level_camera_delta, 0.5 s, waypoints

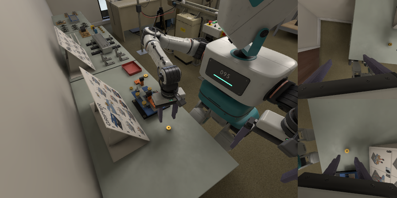R 61 571 404, 0 100 0, -96 0 -28, 57. L 303 444 154, 0 100 0, -70 0 71, 128. Base. Camera 651, -4 73 68, 100 5 0

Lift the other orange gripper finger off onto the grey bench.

R461442568500478499500 L500500500 B500500500
